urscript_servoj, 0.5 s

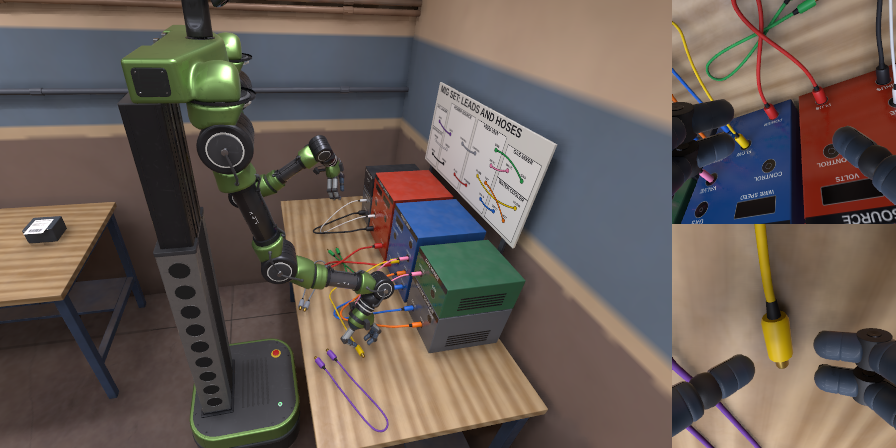R joints 2 9 64 -18 -110 -13, 439 -290 37, 4 -16 -99, 97 24 0, 34, tips 0 -26 130, 12 25 131, -12 25 131. L joints -5 -7 133 -30 -94 -120, 461 225 337, 24 -14 -96, 50 87 0, 60, tips 0 39 137, 12 -38 138, -12 -38 138. Torso joints 792. Base. Camera 150 -1020 1061, 20 80 -56, 98 -21 4
servoj([0.0400, 0.1651, 1.1221, -0.3207, -1.9230, -0.2293]) # right
rq_move(187) # right
set_thumb([0.000, -0.026, 0.130]) # right
set_index([0.012, 0.025, 0.131]) # right
set_middle([-0.012, 0.025, 0.131]) # right
servoj([-0.0900, -0.1137, 2.3284, -0.5176, -1.6422, -2.0923]) # left
rq_move(133) # left
set_thumb([0.000, 0.039, 0.137]) # left
set_index([0.012, -0.038, 0.138]) # left
set_middle([-0.012, -0.038, 0.138]) # left
set_torso([0.792])
set_base([0.000, 0.000, 0.0000])

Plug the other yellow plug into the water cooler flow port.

servoj([0.0389, 0.1721, 1.0683, -0.3250, -1.8760, -0.2287]) # right
rq_move(197) # right
set_thumb([0.000, -0.024, 0.129]) # right
set_index([0.012, 0.023, 0.130]) # right
set_middle([-0.012, 0.022, 0.131]) # right
rq_move(134) # left
set_thumb([0.000, 0.038, 0.137]) # left
set_index([0.012, -0.037, 0.138]) # left
set_middle([-0.012, -0.037, 0.138]) # left
set_base([0.000, 0.000, 0.0001])
